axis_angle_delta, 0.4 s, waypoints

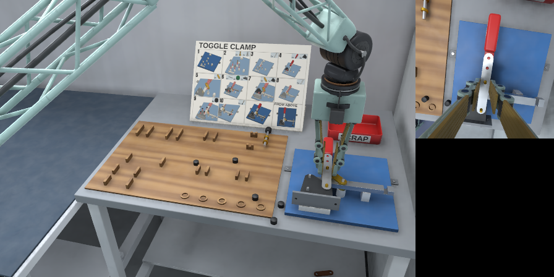R 246 -923 80, 0 0 -100, -53 -85 0, 24. Base. Camera -472 -406 744, 81 -20 -55, -28 -96 -6

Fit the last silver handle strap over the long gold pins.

rotation: -0.88 -0.47 0.03 0.1; gripper: 3.9
